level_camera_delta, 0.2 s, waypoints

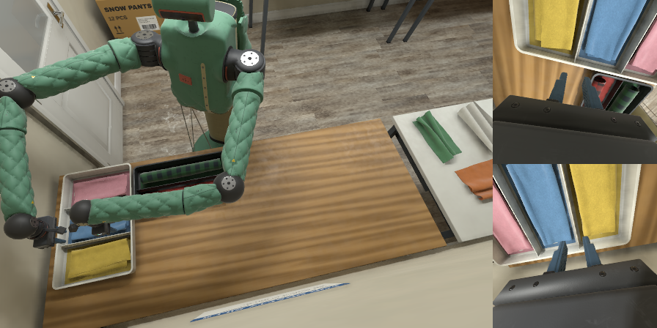R -748 1076 179, 1 100 0, 22 0 -98, 30. L -548 1074 224, 1 100 0, -22 0 98, 30. Base. Camera 1272, 1 90 43, 100 -1 0

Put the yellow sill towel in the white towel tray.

R543488510499500500549 L546488502499500500548 B500500500
